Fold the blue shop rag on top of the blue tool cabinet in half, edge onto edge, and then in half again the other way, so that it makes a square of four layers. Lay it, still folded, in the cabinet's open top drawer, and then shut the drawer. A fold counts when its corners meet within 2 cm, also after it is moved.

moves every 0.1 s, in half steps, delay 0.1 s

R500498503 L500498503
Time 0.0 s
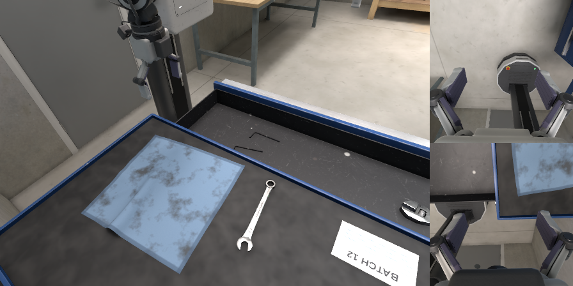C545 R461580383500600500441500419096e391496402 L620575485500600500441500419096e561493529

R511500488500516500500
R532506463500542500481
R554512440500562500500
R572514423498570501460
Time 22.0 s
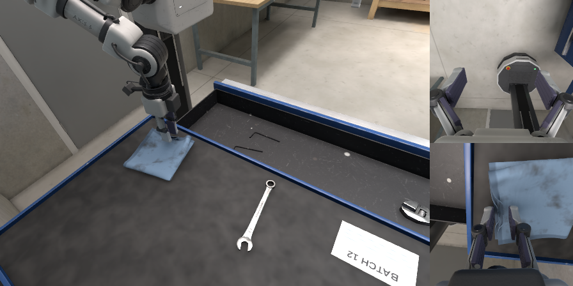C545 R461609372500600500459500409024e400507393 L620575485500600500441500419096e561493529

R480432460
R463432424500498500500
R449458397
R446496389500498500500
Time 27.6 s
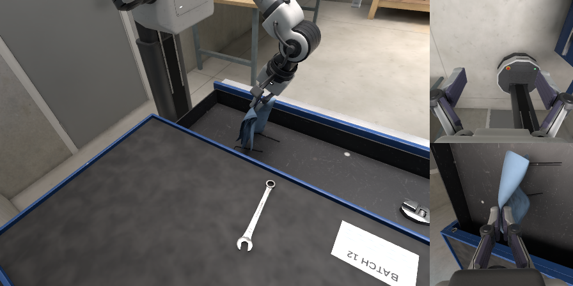C545 R522606393465590526572543446003e491510419 L621575485500600500441500419096e560492529

hold
hold
hold
hold
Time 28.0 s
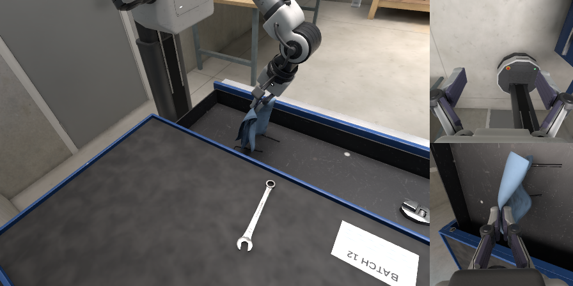C545 R522607393465590526572543446003e491510419 L620575485500600500441500419096e560492529

hold
hold
hold
hold
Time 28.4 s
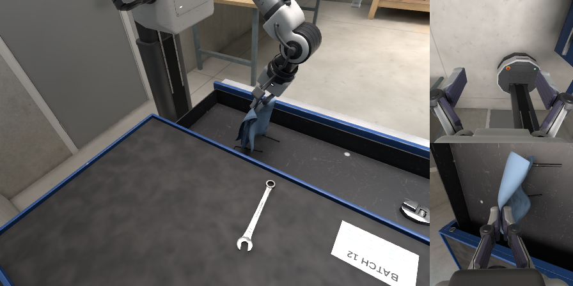C545 R522607393465590526572543446003e491510419 L620575485500600500441500419096e560492529

hold
hold
hold
hold
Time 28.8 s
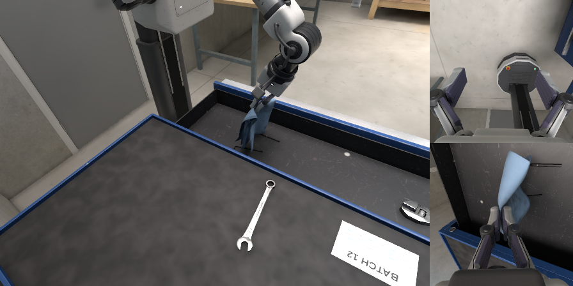C545 R522607393465590526572543446003e491510419 L620575485500600500441500419096e560492529

hold
hold
hold
hold
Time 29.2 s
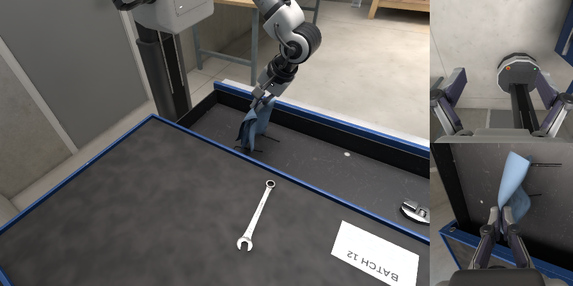C545 R522607393465590526572543446003e491510419 L620575485500600500441500419096e560492529

hold
R514506489496500495500
R529516476492498491500
R548528463491498486500
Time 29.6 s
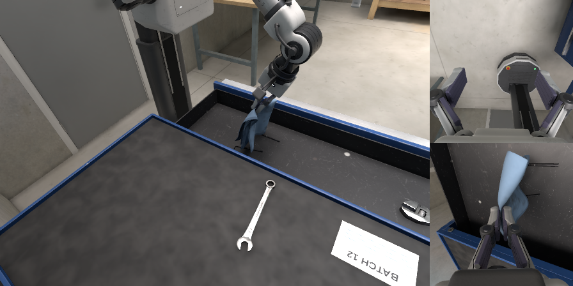C545 R524607391467591524573541446003e491511418 L620575485500600500441500419096e560492529

R555534460490500485500
R560536456490500485500
R557534456489500486500
R558534455489500486500
